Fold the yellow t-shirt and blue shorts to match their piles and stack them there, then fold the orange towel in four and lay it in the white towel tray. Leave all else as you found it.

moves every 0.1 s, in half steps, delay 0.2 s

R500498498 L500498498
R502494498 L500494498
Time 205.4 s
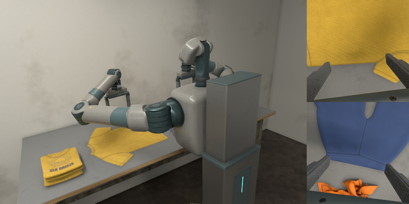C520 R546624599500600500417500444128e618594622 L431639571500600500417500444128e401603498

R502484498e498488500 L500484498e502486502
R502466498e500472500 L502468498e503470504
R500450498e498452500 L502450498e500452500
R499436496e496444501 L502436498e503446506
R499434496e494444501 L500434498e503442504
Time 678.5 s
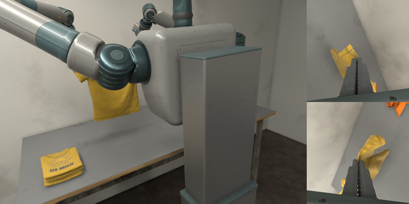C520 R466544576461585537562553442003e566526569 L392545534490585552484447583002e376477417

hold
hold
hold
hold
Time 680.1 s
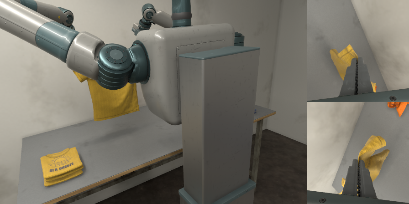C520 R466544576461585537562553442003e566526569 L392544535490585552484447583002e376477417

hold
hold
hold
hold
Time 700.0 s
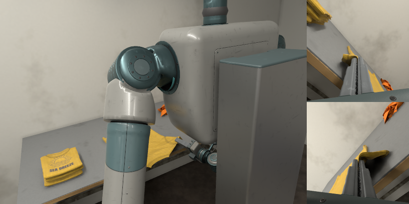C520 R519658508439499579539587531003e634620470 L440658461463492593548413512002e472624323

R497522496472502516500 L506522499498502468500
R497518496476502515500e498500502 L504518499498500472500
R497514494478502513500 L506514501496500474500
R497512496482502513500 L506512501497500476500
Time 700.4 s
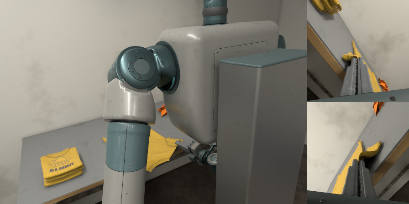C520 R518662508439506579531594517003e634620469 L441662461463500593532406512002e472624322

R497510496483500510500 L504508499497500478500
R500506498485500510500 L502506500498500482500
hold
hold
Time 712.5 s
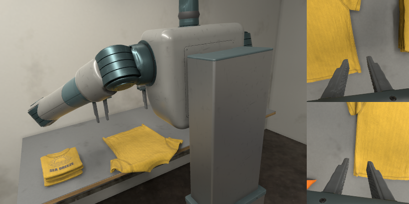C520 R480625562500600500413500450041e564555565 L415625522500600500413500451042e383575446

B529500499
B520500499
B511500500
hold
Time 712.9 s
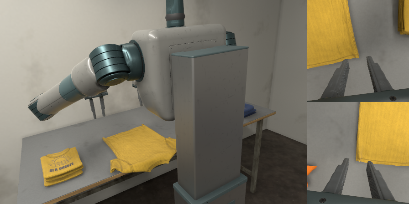C520 R473625575500600500413500451041e558555576 L407625535500600500413500451042e376575458

hold
hold
hold
hold
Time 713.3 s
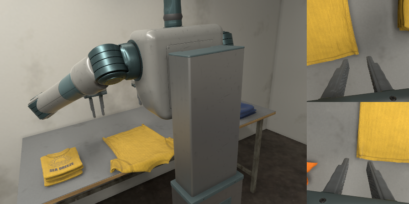C520 R473624575500600501413500451041e558555577 L407624535500600500413500451042e376575458

hold
hold
hold
R502498498 L502498498
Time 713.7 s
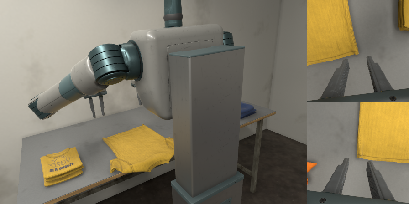C520 R472625576500600500413500451041e558555577 L407625536500600500413500451042e376575459

R502506498e496510499 L502506498e503508504
R502520500e496522499 L502520500e503522504
R502538498e496538499 L502538500e503538504
R502552498e496552499 L502552498e503550504
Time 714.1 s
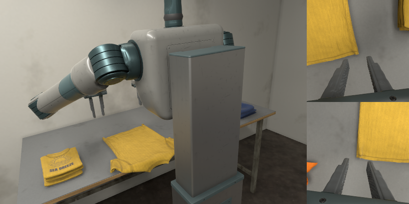C520 R472626576500600500413500451041e558557577 L407625536500600500413500451042e376576459

R502562498e496560499 L502562498e502558502
R500562498e496562499 L502562498e502560502
R500558498e496560499 L502556498e503558504
R502554498e496558499 L502554498e503556504
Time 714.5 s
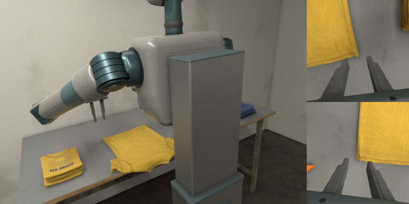C520 R472635576500600500413500451041e557566577 L407635536500600500413500451042e376585458

R502550498e496556499 L502552498e503554504
R502550500e496554499 L502552498e503554504
R502550500e496554501 L502550500e503552504
R502550500e496554501 L500548500e503552504
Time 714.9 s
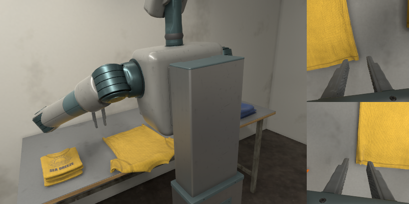C520 R472644576500600500413500451041e557575576 L407644536500600500413500451042e376595458

R502546498e496552501 L500546500e501550504
R502538498e496546501 L502536498e501548506
Re496532501 L502522498e501532506
hold
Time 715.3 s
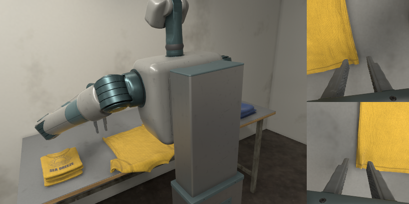C520 R472653576500600500413500451041e557584577 L407653536500600500413500451042e376603459

hold
hold
R498528500498500502500 L504528501502500498500e496496499
R494556503 L507554505e497502496
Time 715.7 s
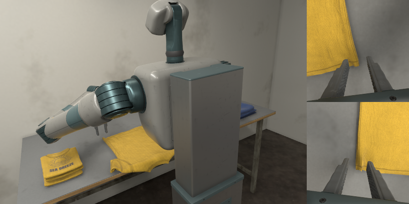C520 R472655576500600500413500451041e558585577 L407655536500600500413500451042e376605459

R492570503497500505500 L507566507501500496500e503510495
R493562505 L507558507501500496500
R495546505499500504500 L507544505
R496532501 L505532503502500498500
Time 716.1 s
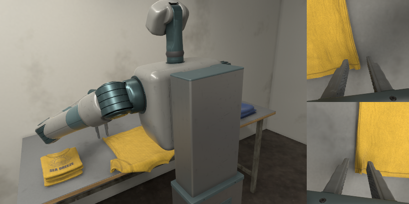C520 R471663577499600499413498451041e557591575 L408663537501600501413502451042e376606458

R498520500 L504520501
R500514500500500502500 L502514502
R500508500 L502508500
hold
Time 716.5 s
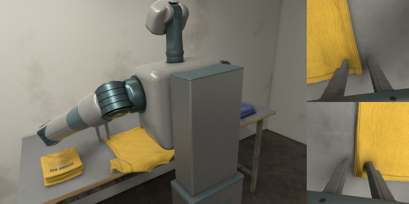C520 R471669577497600498413497451041e557593574 L408668538503600501413503451042e377608457

hold
hold
hold
R498502498500500500495 L504500499502500500495
R496502499500500500490 L504500501502500500490
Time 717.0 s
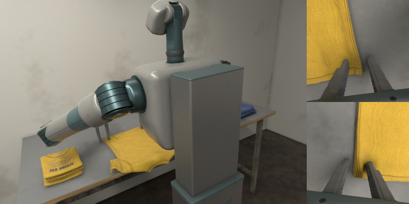C520 R470669577497600498413496450041e557594574 L408669538503600501413503451042e377608457

R495502497 L506500501
R495502497500502500495 L506500503500500500494
L508500503
R495502497500500500494 L506500503500500500495
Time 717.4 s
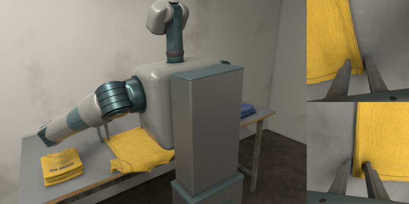C520 R470669577496600498413496450026e557594574 L409669538503600502413504451026e377609457

R493502495 L508502503
R495502495502500498495 L508502503500500500494
R493504495 L508502503
R495504497500500500495 L508502503500500500496
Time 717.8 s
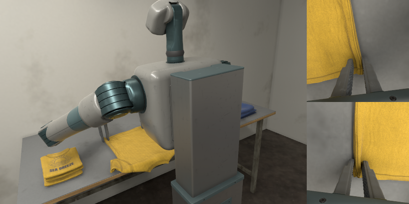C520 R469669576496600498413495451015e556594574 L410669539503600502413504451015e378609458

R493504495500500500500 L508502503
R495504497500500500497 L508502503500500500497
R493504495 L509502505
R495504495 L508502503
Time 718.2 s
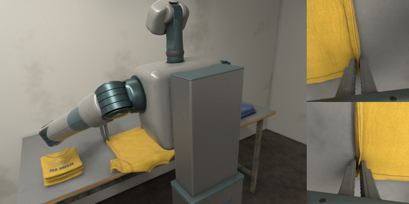C520 R468669576497600498413496451006e554594574 L411669539503600502413504451006e378609459

R493504495 L508502503500500500495
R493504493500500500495 L508502503
L508502503
R497502496 L506500501
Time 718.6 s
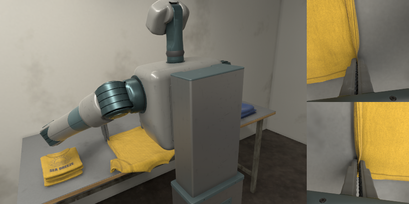C520 R467669575497600498413497451003e554594574 L412669540503600502413504451002e379609460

R502492498 L502490500
R504480499 L497478496
R508468501 L493468495
R510464503 L491462493
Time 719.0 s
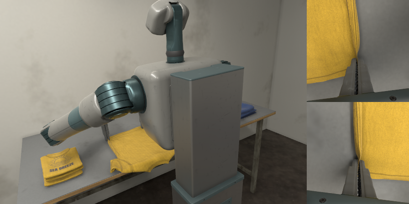C520 R467669575497600498413497451003e554593574 L412669540503600502413504451002e379609460

R510472503 L495470495
hold
hold
hold
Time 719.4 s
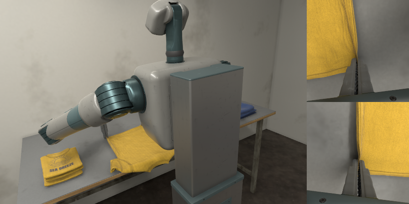C520 R468664576497600498413497451003e555591575 L411663539503600502413504451002e377607459

hold
hold
R504496499 L500498500498500502500
R506494501501500496500 L498496502497500505500
R507494505505500493500 L497494506495500509500
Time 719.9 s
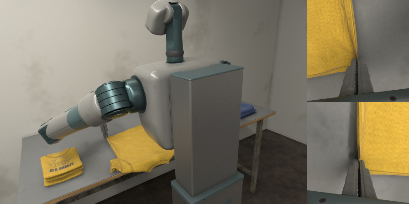C520 R468663576497600498413497451003e555591575 L411663539503600502413504451002e377607460

R507494509507500491500 L495494511495500511500
R508496511507500489500 L492494513494500513500
R506496515506500487500 L490494516494500513500
R506496517508500487500 L491496519492500515500
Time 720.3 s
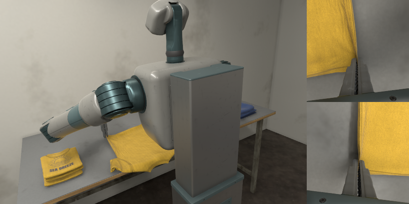C520 R469663577501600500413501451003e553590575 L410663541499600499413499451002e379605464

R505498520508500487500 L489498522492500515500
R501502522508500487500 L487502526494500515500
R498508527508500487500e459490496 L486508528494500513500
R495512523507500489500 L489512524495500511500
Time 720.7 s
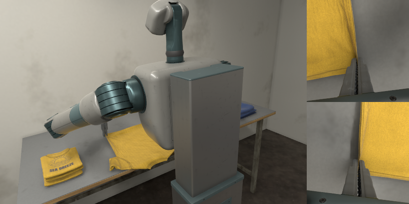C520 R470663580508600504413509451003e548588575 L408663544491599495413489451002e382603470

R498514518507500491500 L490514516495500509500
R501516510 L495514507
R503514504 L496514503
R504510501
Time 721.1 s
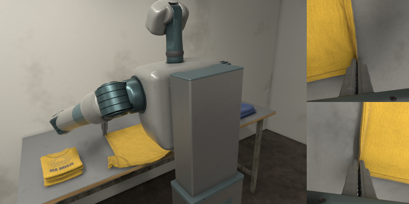C520 R469665584514599508414516451003e544588574 L406665548485599491414483451002e385603475

L500506498
hold
hold
hold
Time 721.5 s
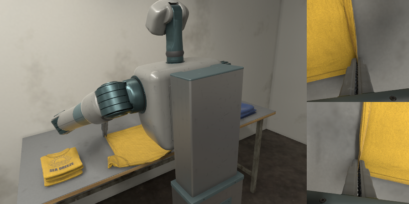C520 R469667585515599509414517451003e544588574 L406667548485598491414482452002e385604475

hold
hold
R502498498 L500496498
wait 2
R506496501492500513515 L500498498
R515494506485500526521
R528494514482502533500
R537494519484502530525 L502498498500500502500
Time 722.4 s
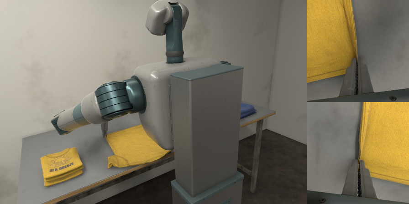C520 R469667585511599506414513451003e548589574 L405667548485598491414483451002e385604475

R541490523487500524500
R541480519490500516504
R536458511
R528440498500500500500e527468508
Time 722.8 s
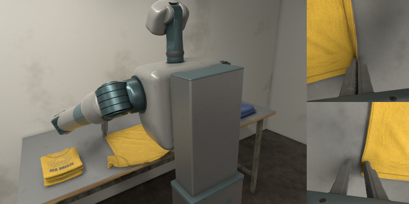C520 R475666588495600497413494451032e564591576 L405667548484598491414482451002e385604475

R514440482e509466509
R502450467503500495503
R494460456
R489460449501500496500
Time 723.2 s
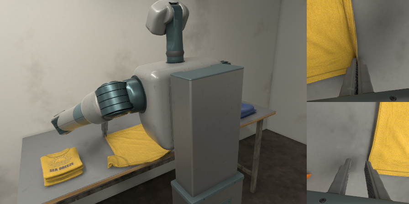C520 R479657588494600497413493451035e568586577 L405667548484598491414482451002e385604475

R486460443501500496500
R485460435501500496504
R482460430503500494500
R479464424
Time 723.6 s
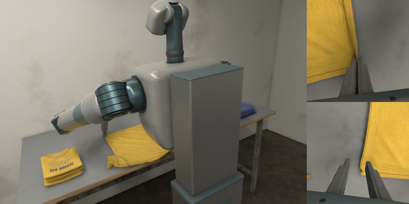C520 R478651579496600498413496451039e565583578 L405667548484598491414482451002e385604475

R477472418501500494500
R472478411501500496500
R469484405
R464488402500500500503
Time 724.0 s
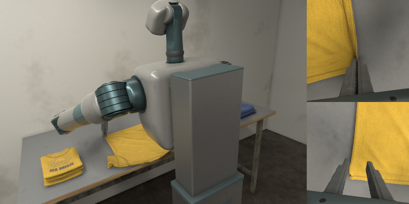C520 R474646567499600500413499451039e557582577 L405667548484598491414482451002e385604475

R462490400e434506489
R460492399e430502487
R457492395e421504483
R455494395
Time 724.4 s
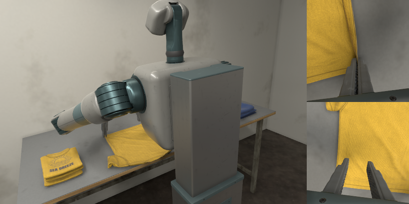C520 R468644551500600500413500451042e547583576 L405667548484598491414482451002e385604475

R455494395
R454496397500500500505
R453496395
R451496396
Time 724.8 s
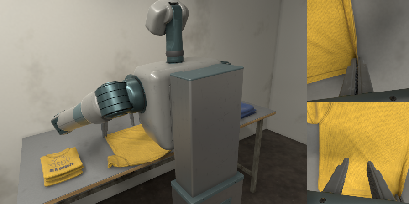C520 R460643533500600500413500451042e533584572 L405667548484598491414482451002e385604475

R449496396
R450496398
R450498402
R450500404
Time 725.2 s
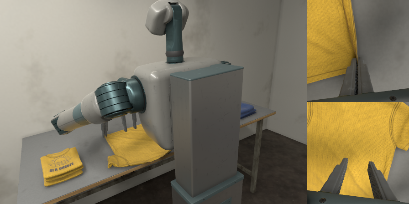C520 R452643516500600500413500451047e517586564 L405667548484598491414482451002e385604475

R453504408498500500503
R453508410
R454514415
R457518421500498502496
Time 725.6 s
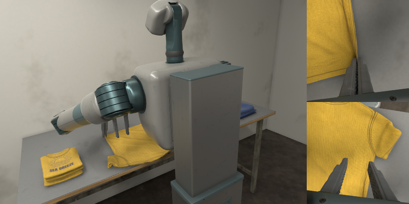C520 R443643500500600500413500451050e503587555 L405667548484598491414482451002e385604475

R458522427e444508447
R460524433 L502496500500500500500
R463526438
R468524444
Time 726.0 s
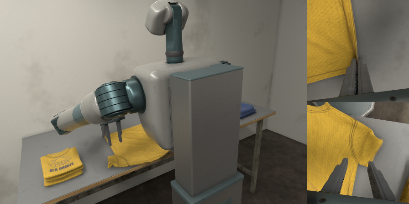C520 R436647487500600500413500451046e493589545 L405667548484598491414482451002e385604475

R471524450
R476520455
R484512470
R492506485
